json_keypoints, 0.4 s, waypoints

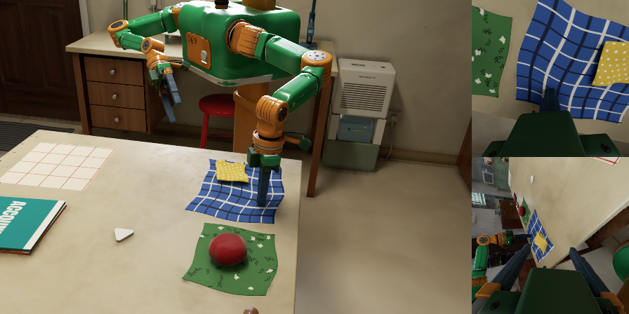R 258 85 107, 13 81 -57, -10 -56 -82, 80. L 238 462 14, 1 -3 -100, -41 -91 2, 0. Camera 796 1087 583, -53 -70 -48, -81 58 5
{"right": {"points": [242.4, -12.5, 175.2, 263.7, 112.9, 148.2, 253.2, 57.1, 65.9]}, "left": {"points": [236.9, 464.6, 133.7, 234.2, 452.5, 13.9, 242.5, 470.7, 13.6]}}

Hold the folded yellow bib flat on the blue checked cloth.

{"right": {"points": [242.7, -11.7, 175.1, 264.0, 113.7, 148.0, 253.6, 57.8, 65.7]}, "left": {"points": [235.3, 465.6, 142.8, 230.2, 446.3, 23.2, 244.7, 478.1, 22.5]}}
